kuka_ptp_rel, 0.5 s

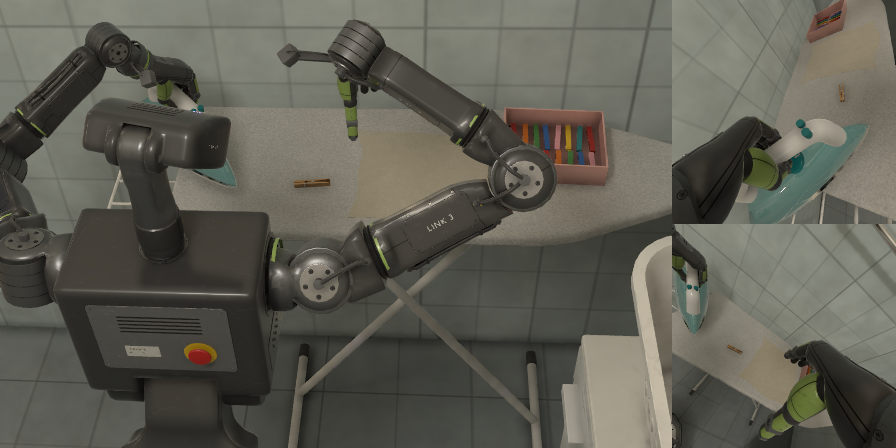R joints 144 66 -92 123 -77 98 -122, 346 -250 1230, 0 0 -100, 100 0 0, 96, tips 15 -12 123, 21 106 124, 4 106 125, -13 107 122, -28 104 102. L joints 77 33 -57 86 79 -78 -2, 567 108 1038, -1 0 -100, -65 76 0, 0, tips 15 -43 121, 21 -58 123, 5 -52 122, -12 -59 120, -27 -64 108. Torso joints 409. Camera -913 -367 2268, 69 9 -72, 8 -100 -5

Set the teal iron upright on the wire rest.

L: PTP_REL {A1 0.88, A2 -1.74, A3 3.13, A4 -14.13, A5 12.01, A6 -6.52, A7 -30.07}
L: GRIP(0.3)
L: SET_thumb({thumb_x -0.1, thumb_y -1.2, thumb_z -1.3})
L: SET_index({index_x -0.3, index_y 1.9, index_z -0.9})
L: SET_middle({middle_x 0.0, middle_y 1.4, middle_z -0.4})
L: SET_ring({ring_x 0.0, ring_y 1.4, ring_z 0.0})
